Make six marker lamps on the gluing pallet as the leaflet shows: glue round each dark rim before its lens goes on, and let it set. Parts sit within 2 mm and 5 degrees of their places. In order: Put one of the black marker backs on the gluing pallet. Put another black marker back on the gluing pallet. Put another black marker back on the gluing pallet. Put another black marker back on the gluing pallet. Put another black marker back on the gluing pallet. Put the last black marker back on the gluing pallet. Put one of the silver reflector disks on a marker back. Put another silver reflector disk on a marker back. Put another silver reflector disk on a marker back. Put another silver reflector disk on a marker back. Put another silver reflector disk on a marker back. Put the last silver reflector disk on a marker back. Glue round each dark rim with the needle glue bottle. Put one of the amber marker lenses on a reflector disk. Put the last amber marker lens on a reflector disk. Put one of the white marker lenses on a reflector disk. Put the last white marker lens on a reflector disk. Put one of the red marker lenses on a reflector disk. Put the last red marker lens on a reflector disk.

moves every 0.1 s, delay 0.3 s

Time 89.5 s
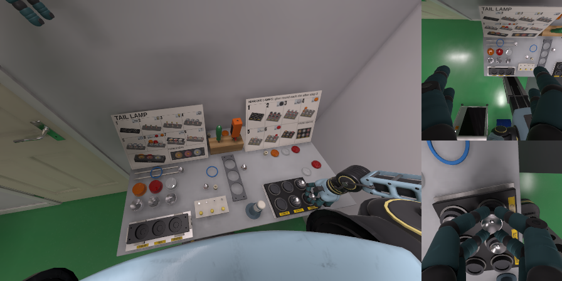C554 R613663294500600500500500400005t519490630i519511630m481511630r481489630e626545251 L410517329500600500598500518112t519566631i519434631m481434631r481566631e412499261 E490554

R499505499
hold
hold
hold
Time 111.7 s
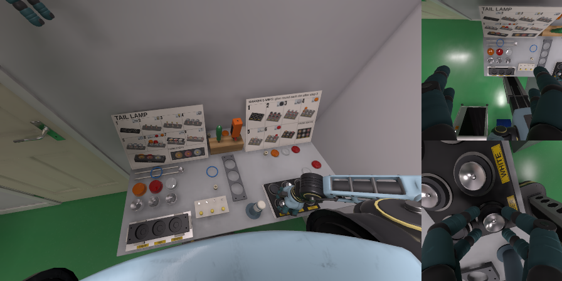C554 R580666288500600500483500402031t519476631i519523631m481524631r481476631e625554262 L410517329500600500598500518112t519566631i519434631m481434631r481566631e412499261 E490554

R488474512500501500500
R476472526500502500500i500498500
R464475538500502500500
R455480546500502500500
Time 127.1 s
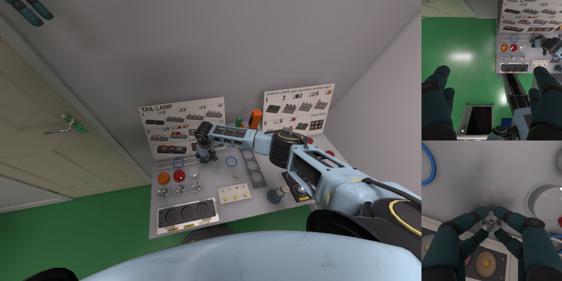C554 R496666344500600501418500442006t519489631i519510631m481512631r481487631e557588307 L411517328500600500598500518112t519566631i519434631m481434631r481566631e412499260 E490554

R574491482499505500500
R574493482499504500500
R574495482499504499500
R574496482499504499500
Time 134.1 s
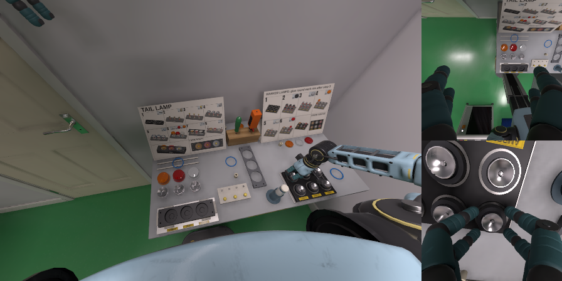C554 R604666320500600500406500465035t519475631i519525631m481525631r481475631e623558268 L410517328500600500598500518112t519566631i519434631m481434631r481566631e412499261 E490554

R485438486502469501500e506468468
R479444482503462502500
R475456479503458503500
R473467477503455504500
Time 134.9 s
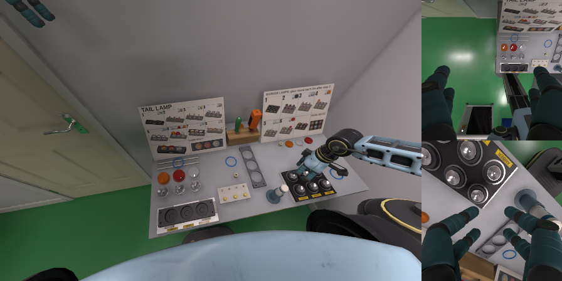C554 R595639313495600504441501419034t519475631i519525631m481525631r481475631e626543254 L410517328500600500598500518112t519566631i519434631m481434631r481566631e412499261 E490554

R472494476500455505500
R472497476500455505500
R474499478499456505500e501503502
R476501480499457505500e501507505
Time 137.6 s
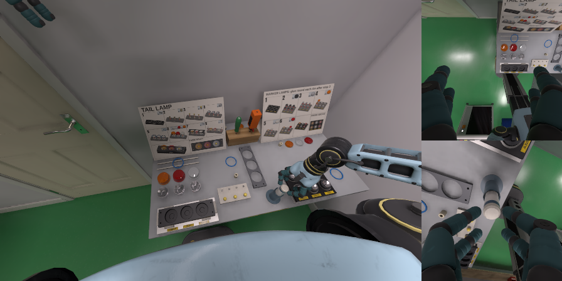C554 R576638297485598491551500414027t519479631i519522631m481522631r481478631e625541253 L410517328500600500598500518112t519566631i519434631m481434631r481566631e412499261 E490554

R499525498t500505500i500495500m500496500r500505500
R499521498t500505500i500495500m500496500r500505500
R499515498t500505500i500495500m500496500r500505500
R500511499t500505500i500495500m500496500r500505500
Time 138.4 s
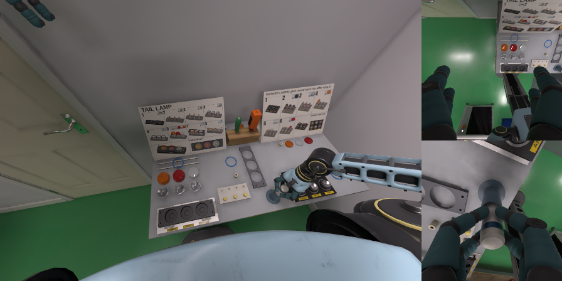C554 R576651297485598491551500414006t519490631i519512631m481513631r481488631e625548259 L410517328500600500598500518112t519566631i519434631m481434631r481566631e412499261 E490554

Rt500514492i500478488m500479489r500522488
Rt499508496i500486493m500486493r500514493
Rt499507497i500487494m500487494r500515493
R499497499
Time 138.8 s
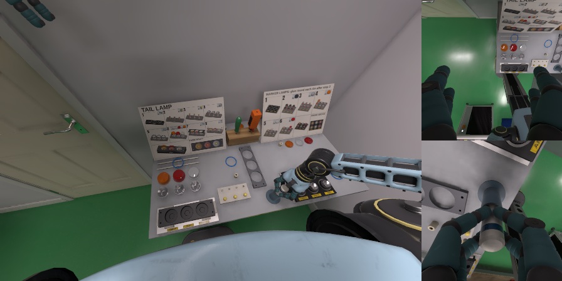C554 R576652297485598491551500414000t519493630i519508630m481510630r481490630e625549260 L410517328500600500598500518112t519566631i519434631m481434631r481566631e412499261 E490554

R499486499
R499472499
R499454499
R502444500t499507497i500486494m500486494r500516493
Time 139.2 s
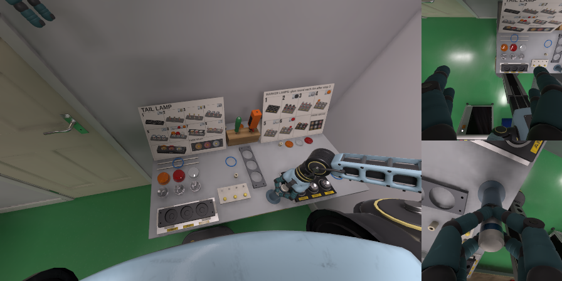C554 R576652297485598491551500414000t519495629i519508630m481509630r481491630e625549260 L410517328500600500598500518112t519566631i519434631m481434631r481566631e412499261 E490554

R518451505t499509496i500484492m500484492r500518491e499478470
R536466512t499510495i500482490m500482491r500520490
R553485519t499511494i500481489m500481490r500521489
R562498523
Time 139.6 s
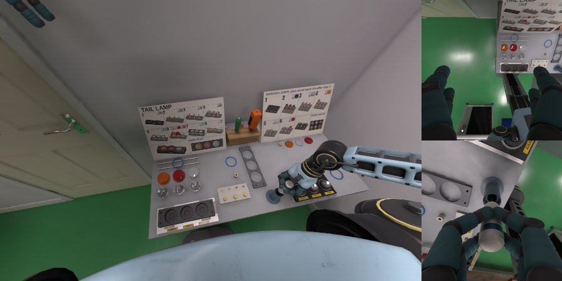C554 R577639298485599492551500414000t519495629i519508630m481509630r481491630e625543255 L410517328500600500598500518112t519566631i519434631m481434631r481566631e411499261 E490554

R564510524t499509496i500483491m500484492r500518491
R559519521t499510495i500481490m500482491r500519490
R544526515
R527529508
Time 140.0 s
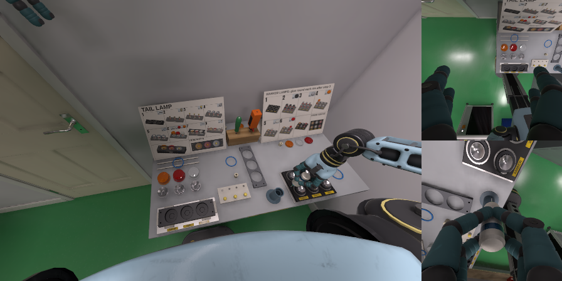C554 R592633304484598491551500414000t519495629i519507630m481509630r481492630e625538249 L410517329500600500598500518112t519566631i519434631m481434631r481566631e412499261 E490554

R513523503
hold
hold
Rt499509496i500484492m500485493r500517492
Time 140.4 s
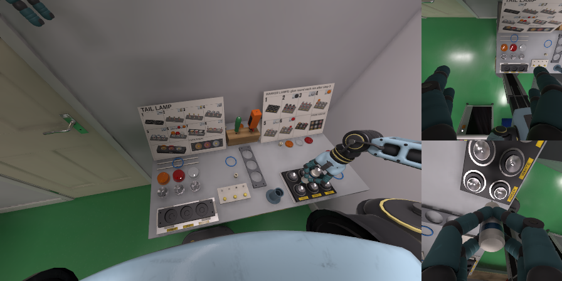C554 R605641309484598491551500414000t520495629i519507630m481508630r481492630e625541252 L410517328500600500598500518112t519566631i519434631m481434631r481566631e411499261 E490554

Rt499506497i500487494m500488494r500513494
hold
R499500499t499507497
R500503500
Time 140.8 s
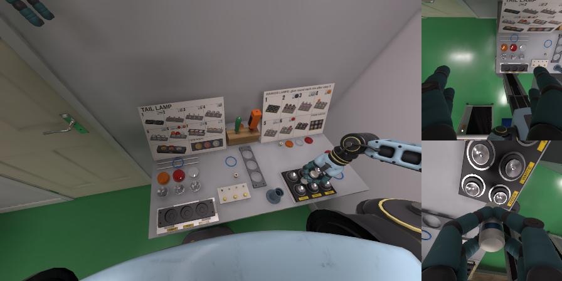C554 R606643309485598491551500414000t520495629i519508630m481508630r481492630e625543254 L410517328500600500598500518112t519566631i519434631m481434631r481566631e412499261 E490554

R501507500
R505507501
R509505500
R512502499
R513500496
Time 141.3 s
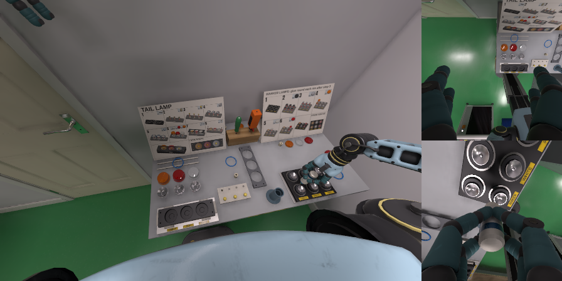C554 R606644309485598491551500414000t520495629i519508630m481509630r481492630e625543254 L410517328500600500598500518112t519566631i519434631m481434631r481566631e412499261 E490554

R512499494
R510499491
R508499490
R506499488
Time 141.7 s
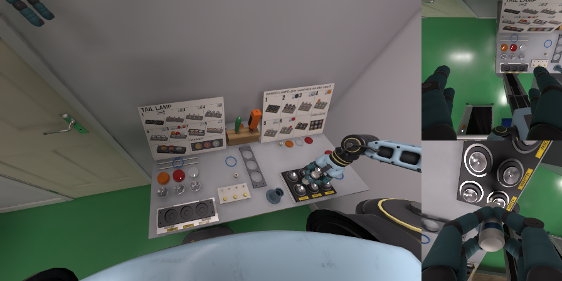C554 R609646309485598491551500414000t520495629i519508630m481509630r481492630e625543254 L410517328500600500598500518112t519566631i519434631m481434631r481566631e412499261 E490554

R504499487
R501499486
R499499486
R496499486
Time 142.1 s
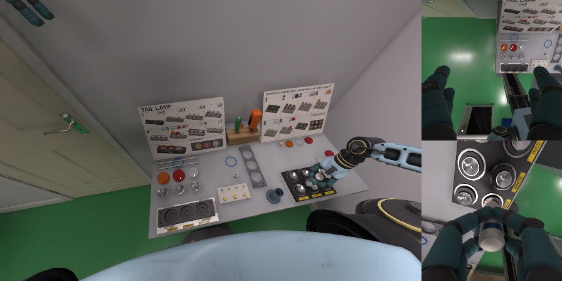C554 R612646307485598491551500414000t520495629i519508630m481509630r481492630e625542253 L410517328500600500598500518112t519566631i519434631m481434631r481566631e412499261 E490554

R494499487
R492499488
R489499490
R488499492
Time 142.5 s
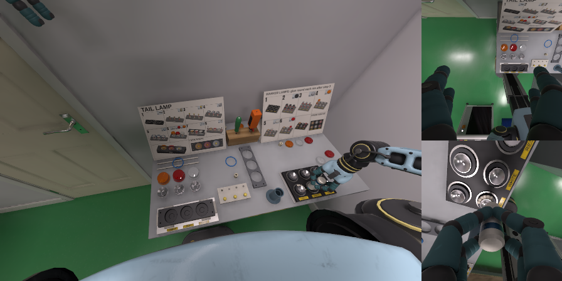C554 R613646303485598491551500414000t520495629i519508630m481509630r481492630e625540251 L410517328500600500598500518112t519566631i519434631m481434631r481566631e412499261 E490554

R487499495i500485493m500486494r500515493
R487499497t499509495i500483491m500484492r500517491
R486499500t499511495i500481490m500482491r500519490
R487499503t499511494i500480489m500481490r500520489
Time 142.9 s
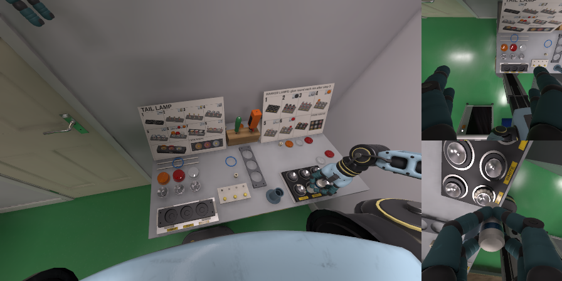C554 R610646300485598491551500414000t520495629i519508630m481509630r481492630e625538250 L410517329500600500598500518112t519566631i519434631m481434631r481566631e412499261 E490554

R487499505
R489499507
R491499509
R493499510
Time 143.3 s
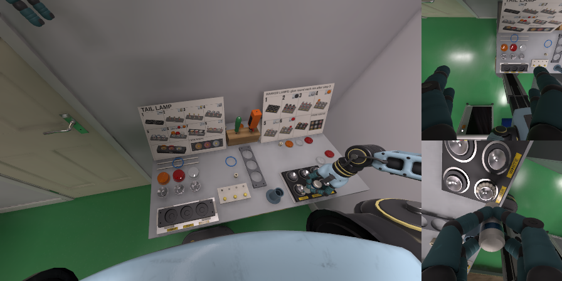C554 R606646300485598491551500414000t520495629i519507630m481508630r481492630e625539250 L410517329500600500598500518112t519566631i519434631m481434631r481566631e412499261 E490554

R496499511t499507497i500486493m500488494r500514493
R498499512
R501499512
R504499511
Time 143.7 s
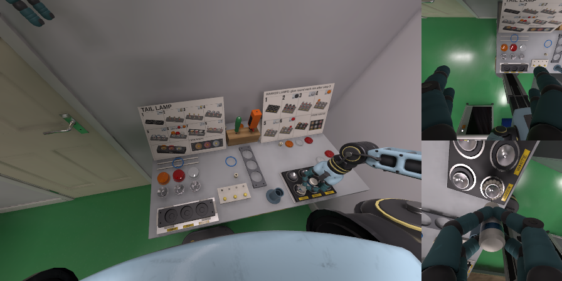C554 R603646303485598491551500414000t520495629i519507630m481508630r481492630e625540252 L410517329500600500598500518112t519566631i519434631m481434631r481566631e412499261 E490554

R506499510
R508499509
R510499507
R511499504
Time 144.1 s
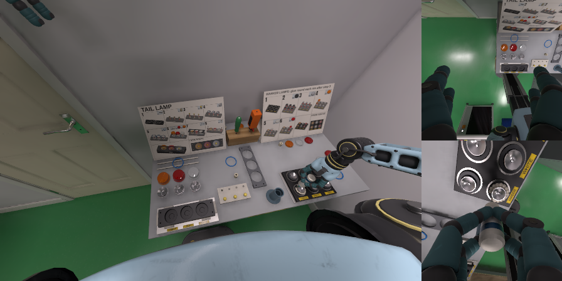C554 R603646306485598491551500414000t520495629i519508630m481509630r481492630e625542254 L410517328500600500598500518112t519566631i519434631m481434631r481566631e412499261 E490554

R510496502
R511493500
R520491502e501502494
R531492504e501503495
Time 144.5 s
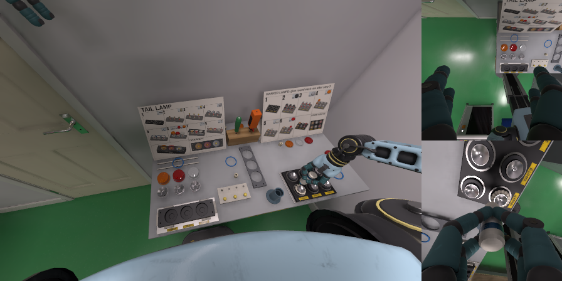C554 R606646309485598491551500414000t520495629i519508630m481509630r481492630e625543255 L410517328500600500598500518112t519566631i519434631m481434631r481566631e412499261 E490554

R538495506e501506499
R538499506e500505504
R528500505t499509496i500484492m500485493r500516492
Rt499510495i500482491m500483491r500518491
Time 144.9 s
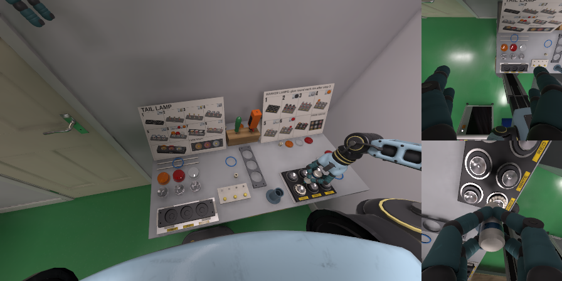C554 R612644310485598491551500414000t520495629i519508630m481509630r481492630e626544254 L411517328500600500598500518112t519566631i519434631m481434631r481566631e412499261 E490554

Rt499507497i500486494m500487494r500514494
hold
Ri500486493
hold
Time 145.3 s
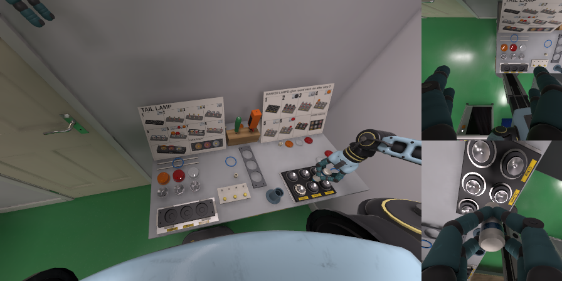C554 R622644312484598491551500414000t520495629i519508630m481509630r481492630e625545255 L410517328500600500598500518112t519566631i519434631m481434631r481566631e411499261 E490554

R500500499
R501503500
R503505501
R506505501
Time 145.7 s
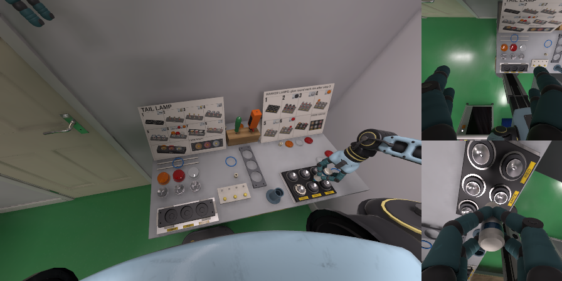C554 R622644312485598491551500414000t520495630i519508630m481509630r481492630e626545255 L410517328500600500598500518112t519566631i519434631m481434631r481566631e412499261 E490554

R509503500
R512501498
R513500496
R512499494
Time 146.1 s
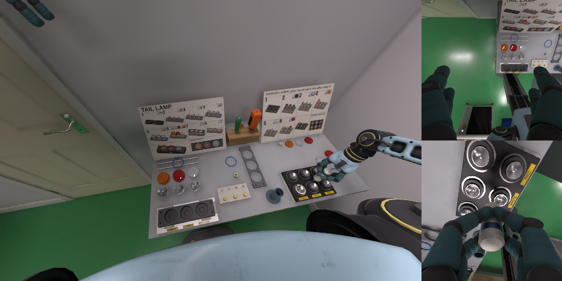C554 R623645313485598491551500414000t520495630i519507630m481509630r481492630e625546256 L410517328500600500598500518112t519566631i519434631m481434631r481566631e411499261 E490554

R510499492
R508499490
R506499488
R504499486
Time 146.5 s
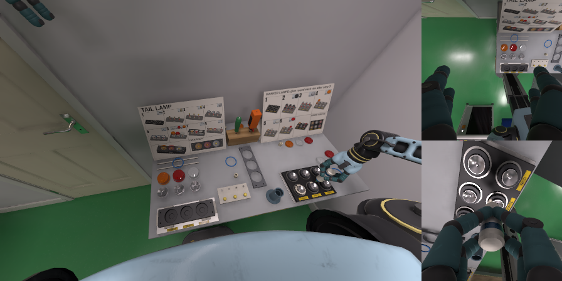C554 R627646312485598491551500414000t520495630i519507630m481509630r481492630e625546256 L410517328500600500598500518112t519566631i519434631m481434631r481566631e411499261 E490554

R501499485
R498499485
R496499486
R494499488
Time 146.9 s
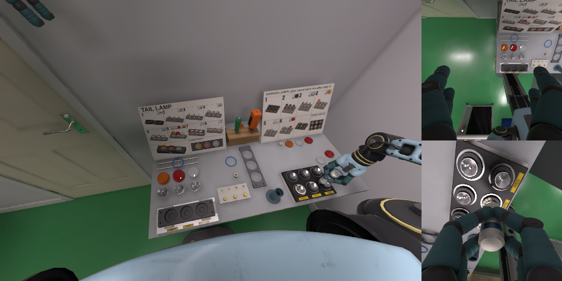C554 R629646309485598491551500414000t520495630i519507630m481509630r481492630e625544254 L410517328500600500598500518112t519566631i519434631m481434631r481566631e411499261 E490554

R491499489
R489499491
R488499492
R487499494
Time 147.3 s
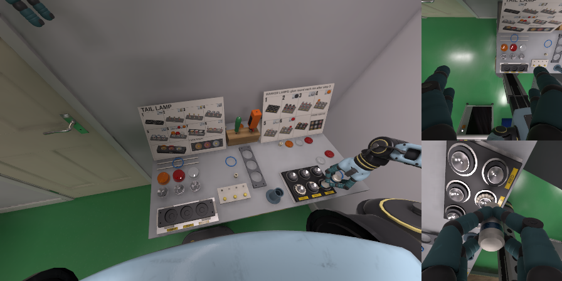C554 R629646305485598491551500414000t520495630i519507630m481509630r481492630e625542252 L410517328500600500598500518112t519566631i519434631m481434631r481566631e411499261 E490554

R487499497
R487499500t499509496i500484492m500485493r500517492
R487499503t499511495i500482490m500483491r500519490
R487499505t499512494i500480489m500481490r500521489
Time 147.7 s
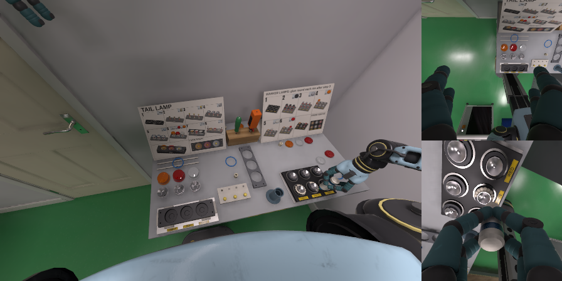C554 R626646303485598491551500414000t520495630i519507630m481509630r481492630e625541251 L410517329500600500598500518112t519566631i519434631m481434631r481566631e412499261 E490554

R489499507
R491499509
R493499510
R496499511
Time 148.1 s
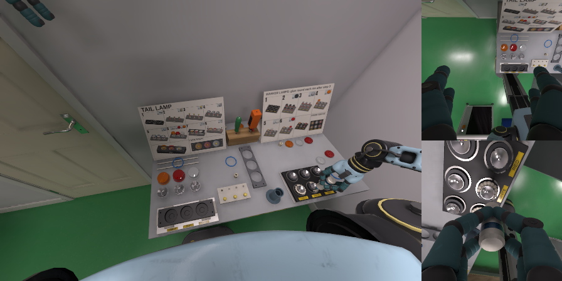C554 R622646304485598491551500414000t520495630i519507630m481509630r481493630e625541251 L410517329500600500598500518112t519566631i519434631m481434631r481566631e412499261 E490554

R498499512
R501499512
R503499511
R506498510t499509495i500482491m500484492r500517491
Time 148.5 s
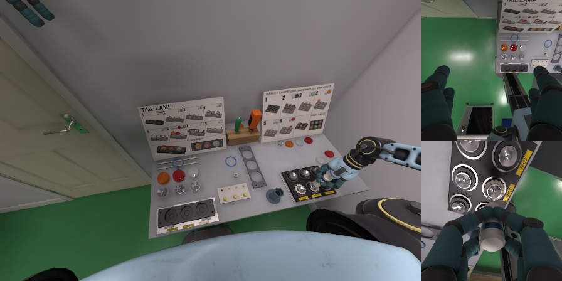C554 R620646307485598491551500414000t520495630i519507630m481508630r481493630e625542253 L410517328500600500598500518112t519566631i519434631m481434631r481566631e412499261 E490554

R507499509t499507496i500486493m500487494r500514493
R510499507
R511498504
R511496502
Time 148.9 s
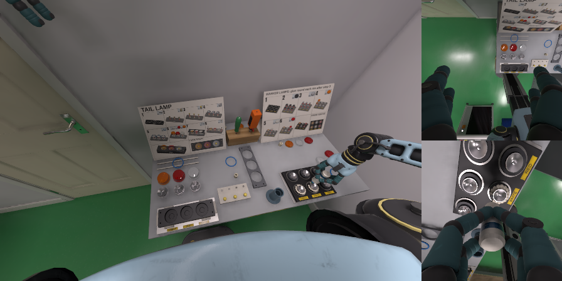C554 R621646311485598491551500414000t520495630i519507630m481508630r481493630e625544255 L410517328500600500598500518112t519566631i519434631m481434631r481566631e412499261 E490554

R512493500
R520492502
R530492504
R538495506
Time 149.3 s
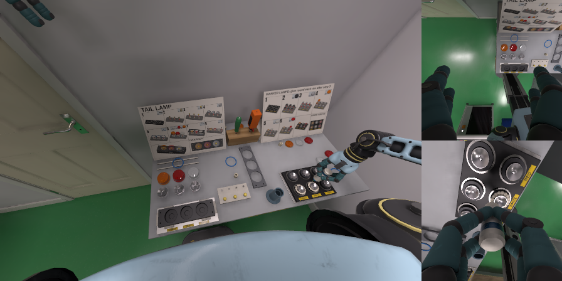C554 R624646313485598491551500414000t520495629i519508630m481509630r481493630e625545256 L410517328500600500598500518112t519566631i519434631m481434631r481566631e411499261 E490554

R538498506
R528500504t499508497
Rt499509496i500483492m500484493r500516492
R506499500t499511495i500481490m500482491r500518490
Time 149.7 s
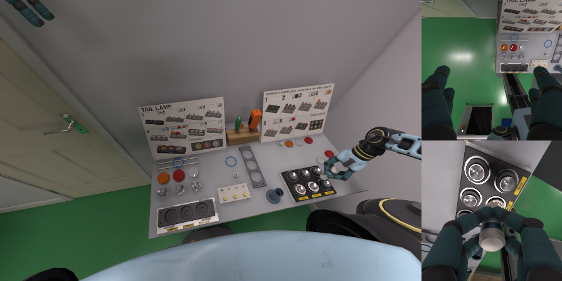C554 R632644314484598491551500414000t520495629i519508630m481509630r481493630e625546257 L410517328500600500598500518112t519566631i519434631m481434631r481566631e412499261 E490554

Rt499508496i500486493m500487494r500514493
hold
R499499499m500487494
Ri500485493
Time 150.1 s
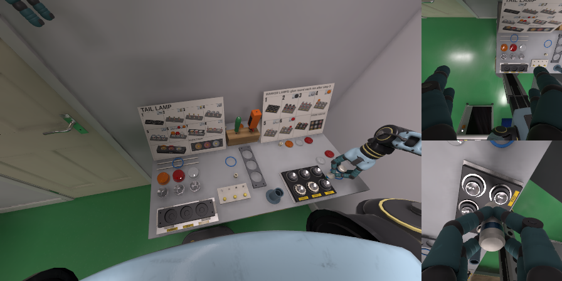C554 R639644315484598491551500414000t520495630i519507631m481508630r481493630e625548259 L410517328500600500598500518112t519566631i519434631m481434631r481566631e411499261 E490554

R500503500
R502505500
R506505500
R510503500
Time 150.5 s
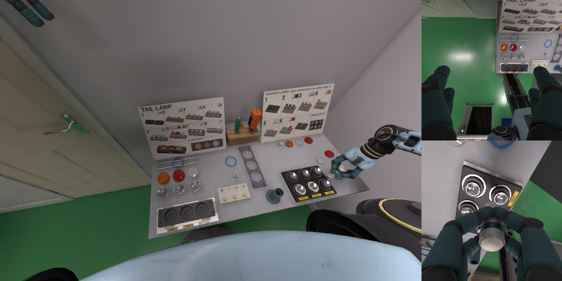C554 R639644315485598491551500414000t520495630i519508631m481509630r481493630e625548260 L410517328500600500598500518112t519566631i519434631m481434631r481566631e411499261 E490554

R512501498
R513500496
R512499494
R510499491
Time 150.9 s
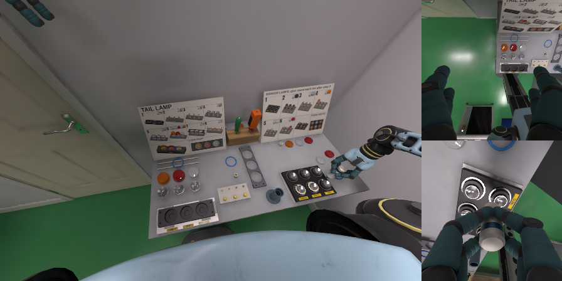C554 R641645316485598491551500414000t520495630i519508631m481509630r481493630e625549261 L410517328500600500598500518112t519566631i519434631m481434631r481566631e411499261 E490554

R508499489
R506499488500500499500
R504499487
R501499486
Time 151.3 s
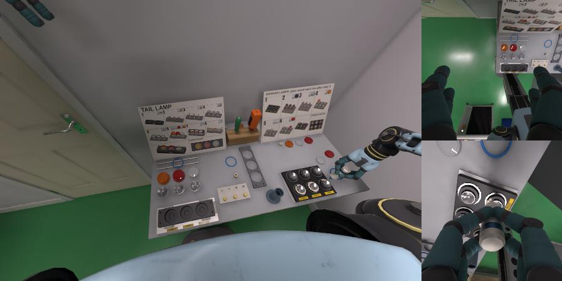C554 R644646315485598491551500414000t520495630i519508631m481509630r481493630e625550261 L410517328500600500598500518112t519566631i519434631m481434631r481566631e411499261 E490554

R499498486
R496499486
R493499487
R492499488
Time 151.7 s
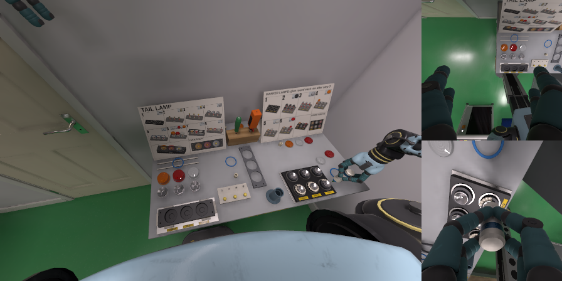C554 R646646311485599491551500414000t520495630i519508631m481509630r481493630e625548260 L410517328500600500598500518112t519566631i519434631m481434631r481566631e411499261 E490554

R490499490
R488498492
R487498495
R486499498
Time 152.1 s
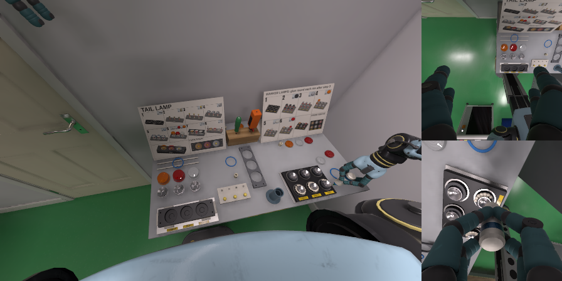C554 R645646308486599491551500414000t520495630i519508631m481509630r481493630e625546257 L410517328500600500598500518112t519566631i519434631m481434631r481566631e411499261 E490554

R486499500
R486499502
R488499505
R489499507t499509495i500483491m500484492r500517491
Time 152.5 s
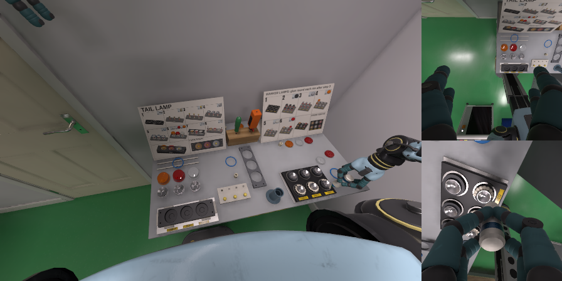C554 R642646306486599491551500414000t520495630i519508631m481509630r481493630e625544255 L410517328500600500598500518112t519566631i519434631m481434631r481566631e411499261 E490554

R491499509t499511495i500481490m500482491r500519490
R493499510t499512494i500479488m500480489r500521489
R496499511
R498499512
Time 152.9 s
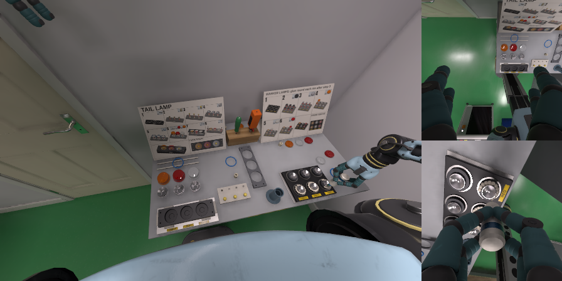C554 R638646307486599491551500414000t520495630i519508631m481509630r481493630e625544256 L410517328500600500598500518112t519566631i519434631m481434631r481566631e411499261 E490554

R501499512
R503499511
R506499510
R508499508
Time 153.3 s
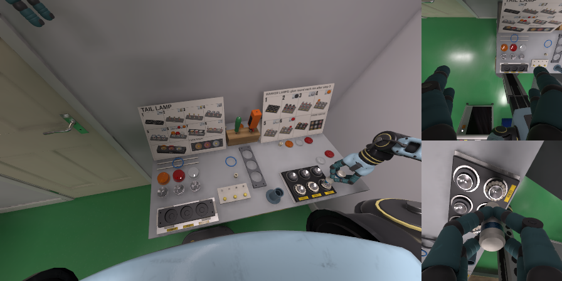C554 R636646311485598491551500414000t520495630i519508631m481508630r481493630e625546257 L410517328500600500598500518112t519566631i519434631m481434631r481566631e411499261 E490554

R510499506
R511498504
R511495502
R508493503
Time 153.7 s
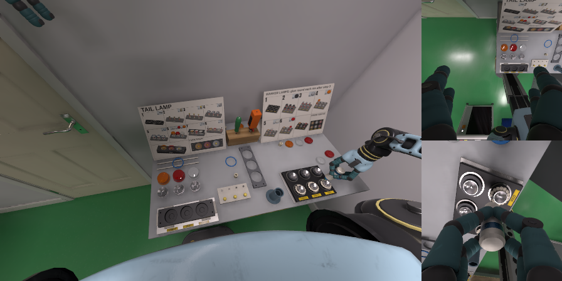C554 R638646315485598491551500414000t520495630i519508631m481508630r481493630e625548260 L410517328500600500598500518112t519566631i519434631m481434631r481566631e411499261 E490554

R502493513t499510495i500482491m500484492r500517491
R496494524t499507497i500485493m500487494r500514493
R494496523
hold
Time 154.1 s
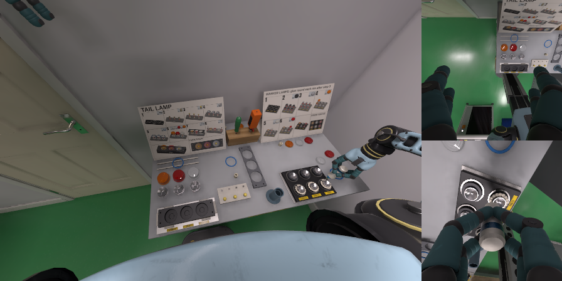C554 R641645316485598491551500414000t520495630i519508631m481508630r481493630e625549261 L410517328500600500598500518112t519566631i519434631m481434631r481566631e411499261 E490554

Rt499509496i500484492m500485493r500516492
Rt499510495i500482491m500483492r500518491
R499498499t499512494i500480489m500481490r500520489
Ri500479488m500480489r500521488
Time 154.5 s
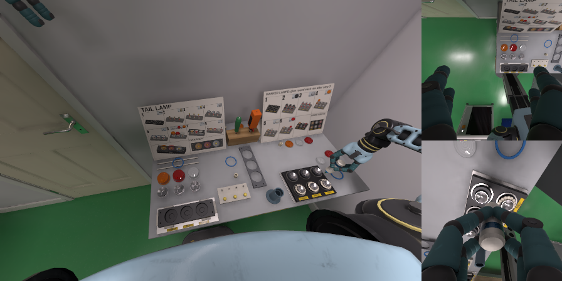C554 R641644322485598491551500414000t520495630i519508631m481508630r481493630e624552265 L410517328500600500598500518112t519566631i519434631m481434631r481566631e411499261 E490554

R499499499
R498502499r500521489
R496505498
R492505497
